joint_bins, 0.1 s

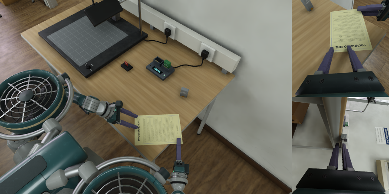R joints 17 51 -23 98 134 -20 9, 477 -170 2, 76 65 0, 0 0 100, 9. L joints 81 43 -72 120 -115 65 36, 408 32 15, 52 -48 -71, -68 -73 0, 45. Torso joints 250. Camera 147 -334 864, 38 42 -83, 71 -70 -3

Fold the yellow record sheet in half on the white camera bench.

127 128 129 128 128 128 127 1 128 128 128 128 128 128 128 143 128
